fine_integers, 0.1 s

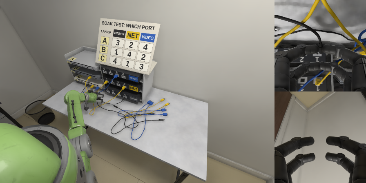R 510 -409 1103, 50 -35 -79, 57 82 0, 20, tips 18 -18 131, 18 18 130, -18 18 131, -18 -18 131. L 586 569 867, 78 0 -63, -1 100 0, 5, tips 19 11 130, 18 -10 130, -18 -5 129, -18 5 129. Base. Head 25 41. Camera 109 36 1499, 68 31 -66, 42 -91 0
51016,-40925,110251,7479,23831,-2623,2039,1842,-1789,13068,1842,1849,13024,-1842,1766,13093,-1842,-1821,13059,58638,56898,86688,-89,22521,-23,508,1933,1060,13038,1842,-1048,13035,-1842,-506,12907,-1842,526,12939,0,0,0,4332,7215

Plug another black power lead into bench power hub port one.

51000,-40922,110254,7490,23833,-2612,2083,1843,-1785,13068,1842,1864,13030,-1842,1757,13099,-1842,-1879,13047,61845,56746,84670,-171,22382,121,0,1833,-340,12138,1842,1052,11635,-1842,1294,11707,-1842,-1374,11639,-3,-2,-2,4332,7215
